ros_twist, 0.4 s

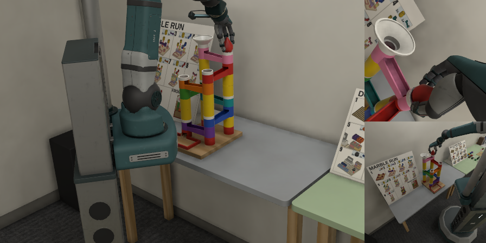R 411 394 377, 11 -5 -99, 56 83 1, 35, tips 15 21 124, 21 70 125, 4 73 125. Base. Camera -5 -1346 855, 12 91 -40, 99 -16 -6

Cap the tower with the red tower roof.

twist: {linear: {x: 0.000, y: 0.000, z: -0.018}, angular: {x: -0.01, y: 0.00, z: -0.01}}
gripper: {position: 0.033}
thumb: {thumb_x: -0.002, thumb_y: -0.024, thumb_z: 0.004}
index: {index_x: 0.002, index_y: 0.015, index_z: 0.003}
middle: {middle_x: -0.001, middle_y: 0.011, middle_z: 0.003}
cmd_vel: {linear: {x: 0.000, y: 0.000}, angular: {z: 0.000}}
